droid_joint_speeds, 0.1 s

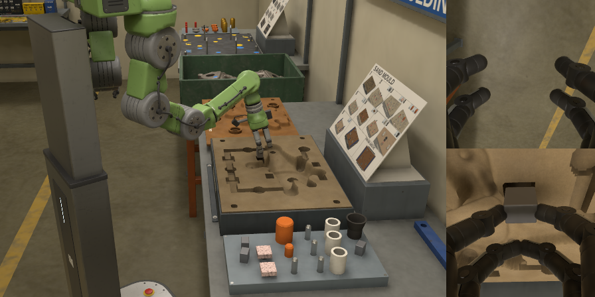R joints -15 -14 60 60 131 116 94, 535 -124 130, 23 -13 -96, 49 87 0, 23, tips 18 -19 145, 18 20 145, -18 5 140, -18 -5 140. L joints 72 -25 80 58 61 -149 -30, 202 561 196, 0 0 -100, -95 32 0, 63, tips 18 39 147, 18 -39 147, -18 -39 147, -18 39 146. Torso joints 793. Base. Camera -475 -1366 891, 50 75 -43, 83 -56 0

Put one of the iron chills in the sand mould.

[0.00, -0.02, -0.03, 0.04, 0.02, -0.06, 0.05, 0.94, 0.000, 0.000, 0.000, 0.000, 0.000, 0.000, 0.000, 0.000, 0.000, 0.000, 0.000, 0.000, 0.00, 0.00, 0.00, 0.00, 0.00, 0.00, 0.00, 0.50, 0.000, 0.000, 0.000, 0.000, 0.000, 0.000, 0.000, 0.000, 0.000, 0.000, 0.000, 0.000, 0.000, 0.000, 0.000, 0.00]
